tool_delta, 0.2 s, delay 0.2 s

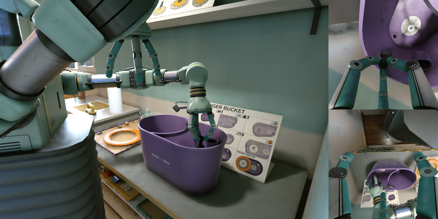R -80 53 509, 0 100 0, -25 0 97, 142, tips 0 -82 147, 71 41 147, -71 41 147. L 133 298 614, 5 94 -34, -14 34 93, 17, tips 0 17 145, 14 -8 145, -14 -8 145. Base. Camera 1332, 0 29 96, 100 1 0

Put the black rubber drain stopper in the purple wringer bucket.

R500500500500500500500 L498530578494497503485t500491496i489506494m509505496 B500500500
